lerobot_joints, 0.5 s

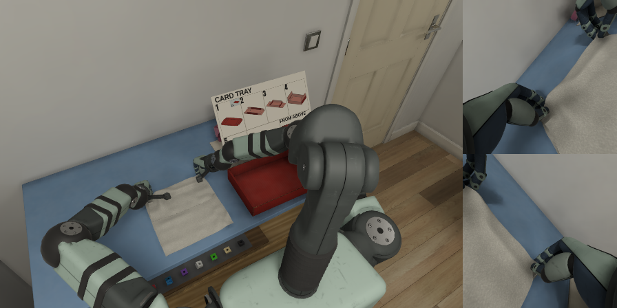R joints 104 10 45 75 26 13 -26, 649 -45 27, 9 12 -99, 98 14 11, 0, tips 13 38 102, 14 48 105, 3 45 104, -11 41 103. L joints 101 32 54 86 27 16 -44, 631 152 27, 9 -12 -99, -99 14 -11, 0, tips 16 -41 102, 19 -52 106, 4 -52 105, -11 -45 102. Torso joints 764. Base. Camera -87 206 911, 62 -33 -71, -47 -88 0
{"right_j1.pos": 103.8, "right_j2.pos": 9.9, "right_j3.pos": 45.5, "right_j4.pos": 75.4, "right_j5.pos": 26.3, "right_j6.pos": 12.9, "right_j7.pos": -25.9, "right_grip.pos": 0, "right_thumb_x.pos": 12.7, "right_thumb_y.pos": 37.7, "right_thumb_z.pos": 102.1, "right_index_x.pos": 13.7, "right_index_y.pos": 47.9, "right_index_z.pos": 105.4, "right_middle_x.pos": 2.8, "right_middle_y.pos": 44.6, "right_middle_z.pos": 103.8, "right_ring_x.pos": -10.6, "right_ring_y.pos": 41.2, "right_ring_z.pos": 102.5, "left_j1.pos": 101.2, "left_j2.pos": 32.5, "left_j3.pos": 54.2, "left_j4.pos": 86.4, "left_j5.pos": 26.6, "left_j6.pos": 16.5, "left_j7.pos": -43.9, "left_grip.pos": 0, "left_thumb_x.pos": 15.5, "left_thumb_y.pos": -40.9, "left_thumb_z.pos": 101.8, "left_index_x.pos": 19.0, "left_index_y.pos": -52.4, "left_index_z.pos": 105.7, "left_middle_x.pos": 3.7, "left_middle_y.pos": -51.7, "left_middle_z.pos": 105.4, "left_ring_x.pos": -10.8, "left_ring_y.pos": -45.2, "left_ring_z.pos": 101.8, "t1.pos": 763.9, "forward.pos": 0.0, "left.pos": 0.0, "turn_left.pos": 0.0}

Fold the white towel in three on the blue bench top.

{"right_j1.pos": 103.8, "right_j2.pos": 9.9, "right_j3.pos": 45.5, "right_j4.pos": 75.4, "right_j5.pos": 26.3, "right_j6.pos": 12.9, "right_j7.pos": -25.9, "right_grip.pos": 0, "right_thumb_x.pos": 15.7, "right_thumb_y.pos": 58.1, "right_thumb_z.pos": 91.1, "right_index_x.pos": 16.6, "right_index_y.pos": 31.2, "right_index_z.pos": 98.4, "right_middle_x.pos": 3.7, "right_middle_y.pos": 40.2, "right_middle_z.pos": 101.4, "right_ring_x.pos": -10.6, "right_ring_y.pos": 41.6, "right_ring_z.pos": 102.5, "left_j1.pos": 101.1, "left_j2.pos": 32.3, "left_j3.pos": 54.2, "left_j4.pos": 86.0, "left_j5.pos": 26.5, "left_j6.pos": 16.3, "left_j7.pos": -43.9, "left_grip.pos": 0, "left_thumb_x.pos": 16.1, "left_thumb_y.pos": -59.2, "left_thumb_z.pos": 91.7, "left_index_x.pos": 17.1, "left_index_y.pos": -35.0, "left_index_z.pos": 98.5, "left_middle_x.pos": 3.3, "left_middle_y.pos": -43.4, "left_middle_z.pos": 101.9, "left_ring_x.pos": -10.8, "left_ring_y.pos": -45.1, "left_ring_z.pos": 101.8, "t1.pos": 763.9, "forward.pos": 0.1, "left.pos": 0.0, "turn_left.pos": 0.0}
